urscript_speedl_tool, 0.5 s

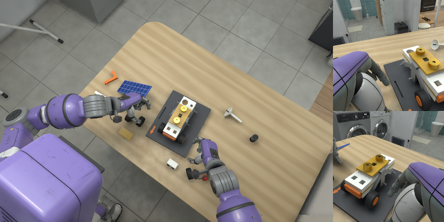R 101 945 188, -44 89 13, 27 -1 96, 33, tips 15 13 125, 14 80 126, 6 43 74, -10 40 66. L -86 944 332, 39 89 -24, -53 0 -85, 33, tips 15 -14 124, 15 -80 126, 7 -44 74, -10 -40 66. Base. Camera 1058, 0 94 34, 100 0 0

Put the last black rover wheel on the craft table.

speedl(in_tool([0.018, 0.079, 0.075, -0.21, 0.08, 0.41]), a=5) # right
rq_move(166) # right
set_thumb([0.000, 0.000, 0.000]) # right
set_index([0.000, 0.000, 0.000]) # right
set_middle([0.000, 0.000, 0.000]) # right
set_ring([0.000, 0.000, 0.000]) # right
speedl(in_tool([0.058, -0.012, 0.096, 0.03, 0.07, -0.04]), a=5) # left
rq_move(166) # left
set_thumb([0.000, 0.000, 0.000]) # left
set_index([0.000, 0.000, 0.000]) # left
set_middle([0.000, 0.000, 0.000]) # left
set_ring([0.000, 0.000, 0.000]) # left
set_base([0.000, 0.000, 0.000])
